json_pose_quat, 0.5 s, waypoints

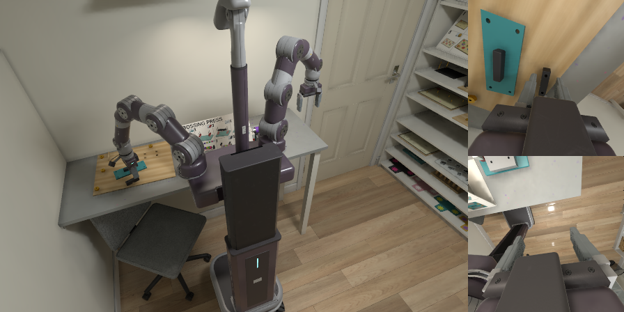R 231 -470 329, 0 0 -100, 0 -100 0, 94. L 396 463 59, 0 0 -100, -95 -31 0, 38. Base. Camera -846 282 1094, 73 -23 -65, -34 -94 -5
{"right": {"position": [0.231, -0.470, 0.329], "rotation": [0.000, 1.000, 0.000, -0.001], "gripper": 0.094}, "left": {"position": [0.396, 0.463, 0.059], "rotation": [0.001, 0.810, -0.586, 0.000], "gripper": 0.038}, "base": [0.000, 0.000, 0.000]}

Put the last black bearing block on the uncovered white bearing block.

{"left": {"position": [0.396, 0.462, 0.030]}}
